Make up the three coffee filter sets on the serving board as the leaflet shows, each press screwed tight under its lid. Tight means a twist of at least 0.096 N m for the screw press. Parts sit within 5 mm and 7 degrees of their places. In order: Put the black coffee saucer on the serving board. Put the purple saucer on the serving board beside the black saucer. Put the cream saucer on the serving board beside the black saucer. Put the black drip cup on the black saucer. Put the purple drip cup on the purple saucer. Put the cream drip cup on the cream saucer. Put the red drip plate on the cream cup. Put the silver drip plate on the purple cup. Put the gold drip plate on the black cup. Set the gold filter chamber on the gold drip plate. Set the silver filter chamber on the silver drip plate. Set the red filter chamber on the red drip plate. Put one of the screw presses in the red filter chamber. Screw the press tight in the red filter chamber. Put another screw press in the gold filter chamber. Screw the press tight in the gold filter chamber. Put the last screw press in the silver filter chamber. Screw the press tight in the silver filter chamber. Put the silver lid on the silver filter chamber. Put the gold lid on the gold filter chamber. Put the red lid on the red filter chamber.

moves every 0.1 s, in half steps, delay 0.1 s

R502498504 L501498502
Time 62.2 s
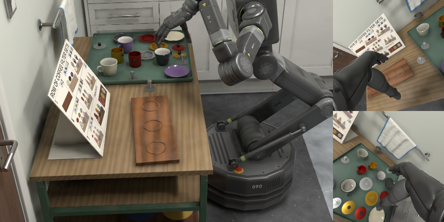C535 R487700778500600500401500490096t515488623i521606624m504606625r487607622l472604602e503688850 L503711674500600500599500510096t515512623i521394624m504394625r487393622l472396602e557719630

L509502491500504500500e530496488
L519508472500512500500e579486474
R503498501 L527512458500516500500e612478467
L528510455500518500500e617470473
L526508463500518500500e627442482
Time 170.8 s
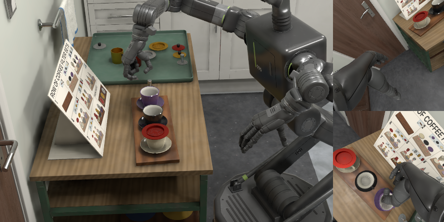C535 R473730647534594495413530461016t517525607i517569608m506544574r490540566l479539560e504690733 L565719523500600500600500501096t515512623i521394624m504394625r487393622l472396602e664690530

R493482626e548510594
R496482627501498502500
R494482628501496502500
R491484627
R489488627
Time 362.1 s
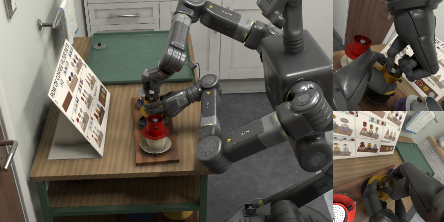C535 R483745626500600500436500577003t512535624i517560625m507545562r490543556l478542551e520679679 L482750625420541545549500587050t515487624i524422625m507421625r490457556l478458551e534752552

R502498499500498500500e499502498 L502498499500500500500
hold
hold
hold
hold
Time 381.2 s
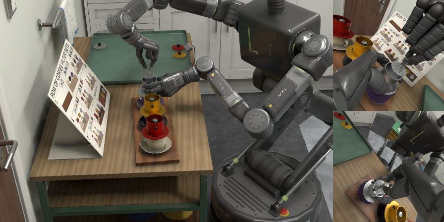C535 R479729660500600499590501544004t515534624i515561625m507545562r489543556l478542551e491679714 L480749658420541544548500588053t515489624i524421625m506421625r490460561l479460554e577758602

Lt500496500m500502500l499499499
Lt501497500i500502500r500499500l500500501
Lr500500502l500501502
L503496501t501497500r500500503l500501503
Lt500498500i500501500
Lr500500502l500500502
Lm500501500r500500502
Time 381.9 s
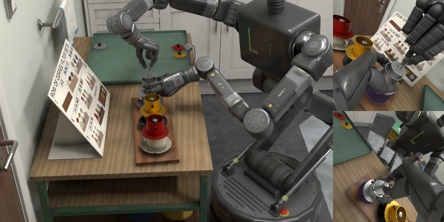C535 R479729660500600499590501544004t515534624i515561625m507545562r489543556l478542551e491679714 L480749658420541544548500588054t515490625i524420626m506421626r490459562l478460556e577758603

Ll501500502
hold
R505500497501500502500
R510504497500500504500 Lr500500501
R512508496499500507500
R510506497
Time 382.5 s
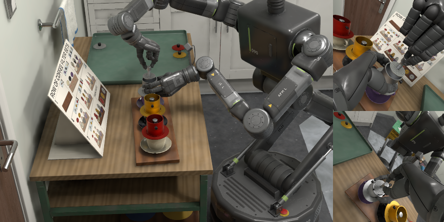C535 R480730660497600499590503544004t515534624i515561625m507545562r489543556l478542551e491679714 L480749658420540544548500588055t515490625i524420626m506421626r490459565l479460558e577758603

R506504499
hold
hold
hold
R502500499
R501504497
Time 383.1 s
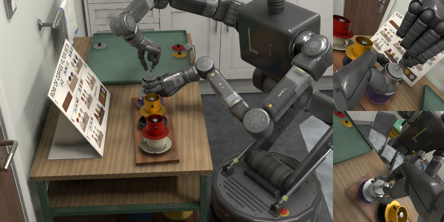C535 R480731660497600499590503544004t515534624i515561625m507545562r489543556l478542551e491679715 L480749658420541544548500588055t515490625i524420626m506421626r490459565l479460558e577758603

R501512497
R503516496
R504524498
R502528499e497508495
R503528501
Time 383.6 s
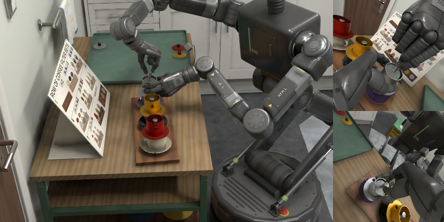C535 R479736659497600499590503543004t515534624i515561625m507545562r489543556l478542551e490681714 L480749658420541544548500588055t515490625i524420626m506421626r490459565l479460558e577758603

R503520501
R504514500
R502508499
hold
hold
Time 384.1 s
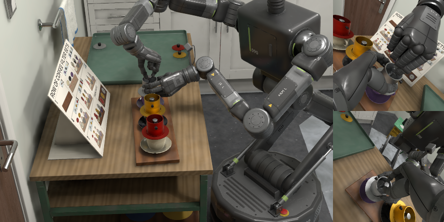C535 R479740659497600499590503544004t515534624i515561625m507545562r489543556l478542551e490682714 L480749658420541544548500588055t515490625i524420626m506421626r490459565l479460558e577758603

R504498500
hold
hold
R503496501
R504496503
R504498503
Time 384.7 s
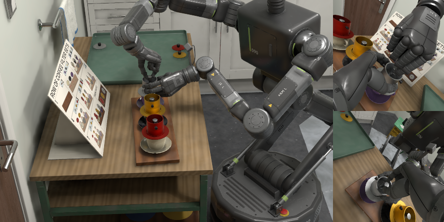C535 R480740659497600499590503544004t515534624i515561625m507545562r489543556l478542551e490682715 L480749658420541544548500588055t515490625i524420626m506421626r490459565l479460558e577758603

R504502500
R504510500
R504514500
R503512501
hold
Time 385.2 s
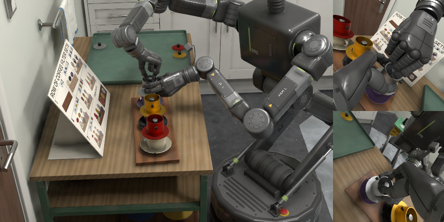C535 R480742660497600499590503544004t515534624i515561625m507545562r489543556l478542551e489683715 L480749658420541544548500588055t515490625i524420626m506421626r490459565l479460558e577758603

hold
hold
R504498498499544498500e496500522 Lt501490500i500504500m500504499
R504498498499590494500 Lt502480498i499509499m500508498r500500498l500500498
R503498501499622494500e486520592 Lt502470495i499513498m500513496r500500497
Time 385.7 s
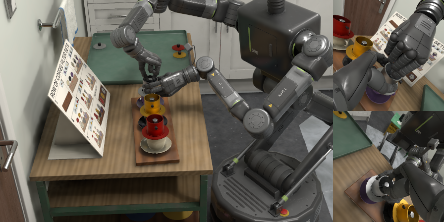C535 R480743659498600500600502509004t515534624i515561625m507545562r489543556l478542551e489684719 L480749658420541544548500587052t515489625i524422626m506421625r490459564l479460557e577758602

R501496502498624496500e489534615 L501500502t502469493i499514497m500514496l500500498
R503496501497624499500 Lt503469493i499515497m500515496r500500497l500500498
R504496500497626499500e512502619 L502500499l501499498e502498499
R504498500497624499500 Lr499500497l501499498e500502500
R504498500497624499500 L504500498t502470494r499500497l500499498
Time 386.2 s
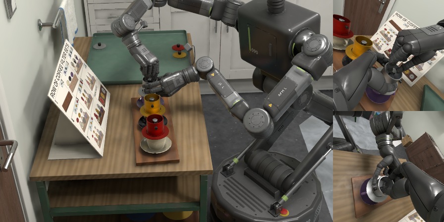C535 R479743660499600501567501426004t514534624i515561625m507545562r489543556l478542551e489686746 L480749658420540544549500587051t516488624i524422625m507422625r490459560l479460554e577758602

R504498500497614499500e532470576
R503496501498604501500t504517494r500501500 Lr500499497l500500498
R503496501498594501500e534440529
R503496501498582501500 Ll500499498
R503496501498574501500
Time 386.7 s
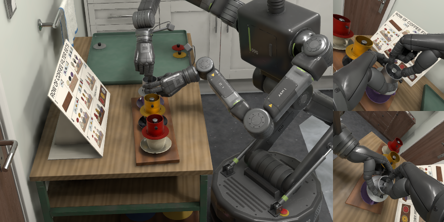C535 R479743660500600500491500400004t515535624i515561625m507545562r490543556l478542551e497675757 L480749658420540544549500587051t516488624i525422625m507422625r490458557l478459552e577758602

R503498501500570500500e525440484 Lr500498499
R503498501500570500500e513466482
R502498499500572500500e499492485
R502498499500574500500e486512483
R502498499500582500500e477522469
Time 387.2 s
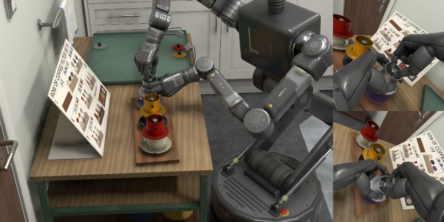C535 R480743660500600500437500422004t516535624i515561625m507545562r490543556l478542551e499668754 L480749658420541544548500587051t516488624i525422625m507422625r490457556l478458551e577759603

R502498499500598500500e469526446
R502498499500616500500
R502498499501624502500
R502498499501624502500
R500498500501624502500e506478381
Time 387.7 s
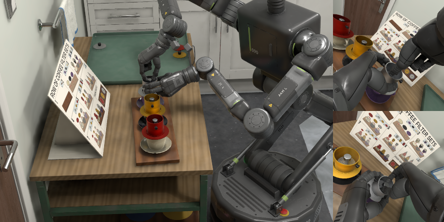C535 R480743660500600500400500502004t516534624i515561625m507545562r490543556l478542551e495668733 L480749658420541544548500587051t516488624i525422625m507422625r490457556l478458551e577758603

R501498502500624500500
R501498502500624500500e511498399
R503498501500624500500e513504409
R503498501500624500500
R503500501502602499500
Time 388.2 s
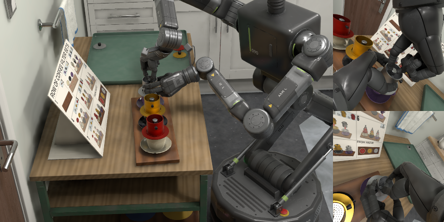C535 R480743660500600499458501591004t516534624i516560625m507545562r490543556l478542551e497667711 L480749658420541544548500587051t516488624i525422625m507422625r490457556l478458551e577759603

R503500501502560499500
Rt501517494
hold
hold
R503496501t500514496i502487496
R503494501t500505499i501495499 L501498497
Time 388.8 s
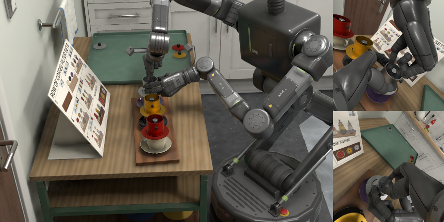C535 R480743660500600500474500597004t516534624i516560625m507545562r490543556l478542551e497670707 L480749658420541544548500587051t516488624i525422625m507422625r490457556l478458551e577759603

R500490500t500499500i500501500e505492497 L498498496
R497486499500494500500 L496498497t500469494
R499488498500456500500t500499500i500502500 L496498497
R500494500500414500500t500499500
R503498501500384500500t499498500m500500502r500500503l500500502e498476564
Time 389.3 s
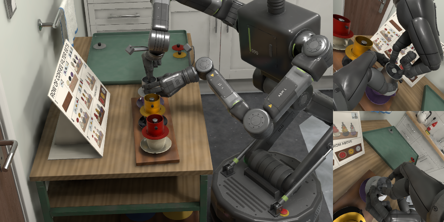C535 R479741660501600500458500591007t516532625i516562625m507545562r490543556l478542551e497667710 L479749658420541544548500588051t516488625i524422625m507422625r490457556l478458551e577759603

R503496501498378501500m499498507r500498506l501498505
R503496501498376501500i499501500m499499505r500499504l501497505
R502498499500378500500m499499507r500498505l501498505e491506605
R502496499501378502500m500500505r500499504l500500503
R504498498500376500500m500500505r500498503l500500502
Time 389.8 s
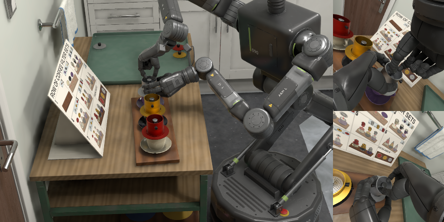C535 R479741660501600500401501513008t516530625i515564625m506544569r490541562l479539557e496666733 L479749658420541544548500588051t516488625i524422625m507422625r490457556l478458551e577758603

R504496500500378500500t499500500m500500502r500500502l500500502e487566632
R504496503500382500500m500500502r500500502
R501498502498392501500
R502498499497402499500e506542567
R502498499497408499500
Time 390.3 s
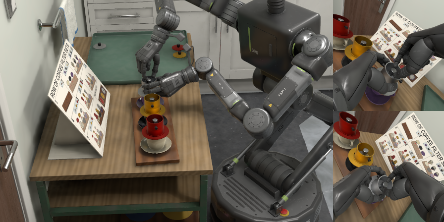C535 R479741660500600501432500426008t515530625i515564625m506543574r490540566l478539559e495680757 L479749658420541544548500588051t516488625i524422625m507422625r490457556l478458551e577758603

R500496500499410498500
R500498500500414500500e487560514
R500498500500414500500e478572498
R500500500500406500500e474584482
R502498499499400498500
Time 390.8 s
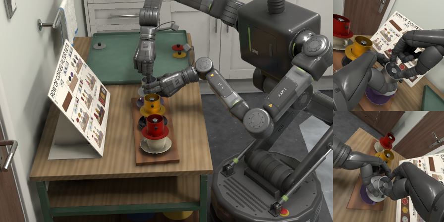C535 R479741660499600501499501400008t515530625i515564625m506543574r490540566l478539559e492693759 L479749658420540544548500588051t516488625i524422625m507422625r490457556l478458551e577759602

R504496498499390498500
R504500500500382500500
R502498499500376500500
R502498499500376500500e479508389
R502498499501374502500e487488378
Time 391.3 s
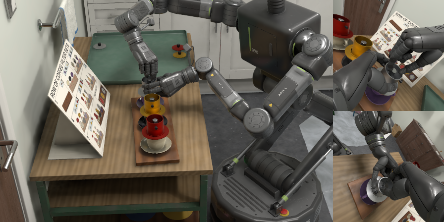C535 R479741660500600499586500448008t515530625i515564625m506543574r490540566l478539559e486700740 L479749658420541544548500588051t516488625i524422625m507422625r490457556l478458551e577758603

R502498499501376502500
R502494499504376503500e505484386
R502498499504382503500e511468399
R499504498504418503500e513460432
R500510500503460501500
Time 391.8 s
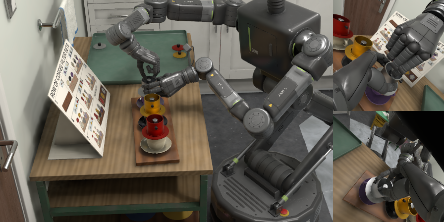C535 R479741659500600499594500534008t515530625i515564625m506543574r490540566l478539559e487694716 L479749658420540544548500588051t516488625i525422625m507422625r490457556l478458551e577758603

R501512502501490502500
hold
hold
hold
R503500496
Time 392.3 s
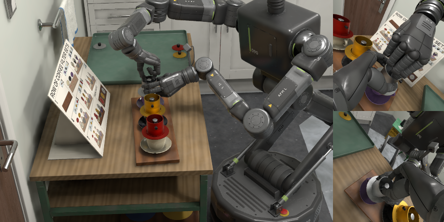C535 R479743659500600499591500542009t515530625i515563625m506543574r490540566l478539559e487694715 L479749658420541544548500587051t516488625i524422625m507422625r490457556l478458551e577758603

Rt500502499i500497500
R503502496i500495500
R502502499t500501500
Ri500498500
R502500499501508502500t501506499i501495498r500500499e501496502
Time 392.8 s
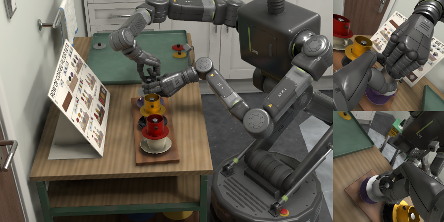C535 R479744659500600499591500542007t515530625i515561626m506543574r490540566l478539559e487694715 L479749658420541544548500588051t516488625i525422625m507422625r490457556l478458551e577758603

R502498499501544502500t501512496i502490496m500500497r500500497l501500498e497494524
R503498501500588500500t501515495i502486495
R501498502500616500500m500500497r500500497l501501497e493502592
R502498504499624498500t503513496m500500497r500500497
R503496501498624501500m500500497l501500498e506496617
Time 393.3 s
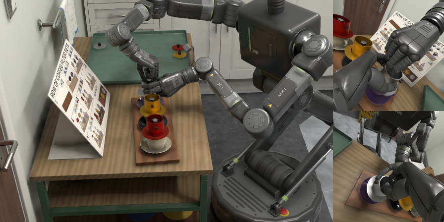C535 R479744659499600501595501468004t513532624i516560625m506544570r490541562l479540556e486694730 L479749658420541544548500587051t516488625i525422625m507422625r490457556l478458551e577758603

R503496501498624501500t504513496m500500497r500500497l500500498
R503496501498624501500e523486615
R503496501498622501500t504513496m500500497r500501497l500500498
R503496501498612501500e531466579 Le500498500
R502498499498602501500m500500497r500501497l500501498
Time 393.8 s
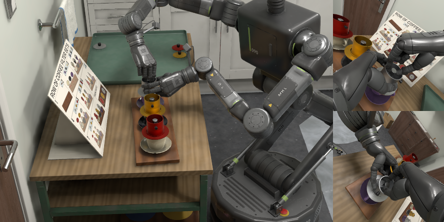C535 R479744659500600501526501404004t514533624i516560625m507544566r490541558l479540553e491690754 L479749658420541544549500587051t516488625i525422625m507422625r490457556l478458551e577758603

R502498499498592501500e527452538
R503498501498586501500t504513496m500501498r500501498l500501498
R503496501498582501500
R504496500499580503500e507478496
R504498500501584502500e494502489
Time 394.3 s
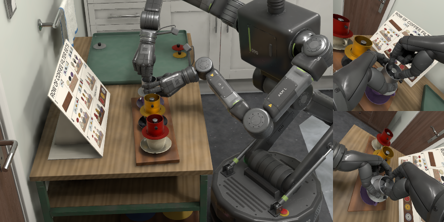C535 R479744659500600500464501407005t515533624i516560625m507545564r490542556l478541551e495680758 L479749658420540544549500587051t516488625i525423625m507422625r490457556l478458551e577758602

R504498500501586502500e483522477
R503498501501594502500e476524460
R503498501501608502500
R503498501501618502500
R504498498501622502500
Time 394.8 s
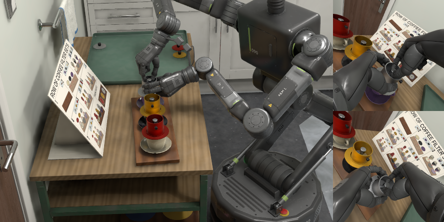C535 R479744660501600500407501462005t515533624i516560625m507545564r490542556l478541551e491682746 L479749658420541544549500587051t516488625i524423625m507422625r490457556l478458551e577758602

R504498498503624501500e495466376
R504498500503624501500e504466377
R504498500503624501500
R504498500503624501500e516480391
R504498500503624501500e526472397 Lt499469493m499513497
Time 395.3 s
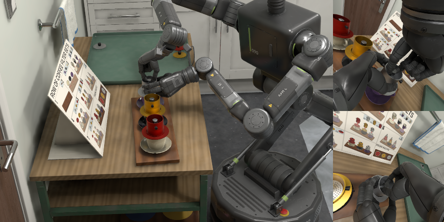C535 R479744659500600500419501559005t516533624i516560625m507545564r490542556l478541551e491676719 L479749658420541544548500588051t516488625i524423625m507422625r490457556l478458551e577758603

R504498500503622501500e531470413
R504498498500602500500e526480434
R504496498500560500500
R502498499500522500500
R503498501
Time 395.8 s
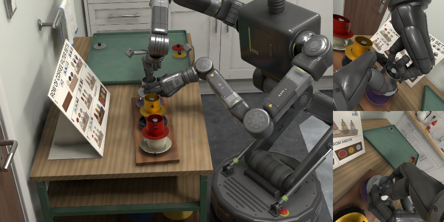C535 R479744659500600500474500597005t516533624i516560625m507545564r490542556l478541551e496671706 L479749658420541544548500588051t515488624i524423625m506422625r490457556l478458551e577758603

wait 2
R502496499t501510497i502489496m500500499r500501500
R502492499t501504499i501496499
R503482501t500499500i500501500m500500501r500499500 L502498504
R505474504500494500500m500500501r500499500
R505476504498456501500t500499500
